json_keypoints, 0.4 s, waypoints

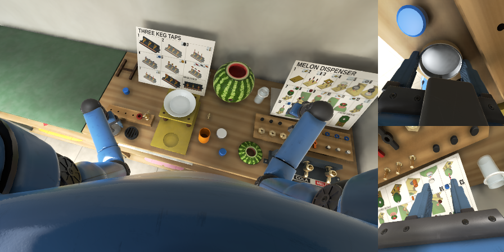R 516 -452 150, 45 -16 -88, 38 92 3, 36. L 410 445 21, 0 0 -100, 57 -82 0, 79. Base. Camera 89 5 864, 40 4 -91, 9 -100 0
{"right": {"points": [461.5, -432.9, 255.1, 505.1, -477.5, 148.9, 526.5, -426.2, 150.7]}, "left": {"points": [409.3, 445.7, 140.5, 437.7, 404.5, 20.7, 381.5, 486.3, 20.4]}, "base": [0.0, 0.0, 0.000]}

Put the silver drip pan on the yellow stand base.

{"right": {"points": [461.9, -432.8, 254.9, 505.4, -477.4, 148.7, 526.8, -426.1, 150.5]}, "left": {"points": [405.6, 436.6, 180.4, 435.0, 400.1, 60.2, 376.6, 474.7, 60.6]}, "base": [-0.1, 0.1, 0.000]}
